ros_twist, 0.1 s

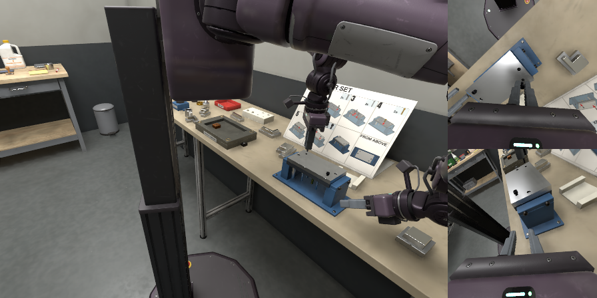R 409 -167 66, -39 72 -57, 92 28 -28, 26. L 381 47 138, 1 0 -100, 29 96 0, 9. Base. Camera -7 -592 510, 13 86 -49, 99 -15 1

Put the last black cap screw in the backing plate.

right_twist: {linear: {x: 0.000, y: 0.000, z: 0.000}, angular: {x: 0.00, y: 0.00, z: 0.00}}
right_gripper: {position: 0.026}
left_twist: {linear: {x: -0.002, y: -0.002, z: -0.010}, angular: {x: 0.00, y: 0.00, z: 0.00}}
left_gripper: {position: 0.000}
cmd_vel: {linear: {x: 0.000, y: 0.000}, angular: {z: 0.00}}
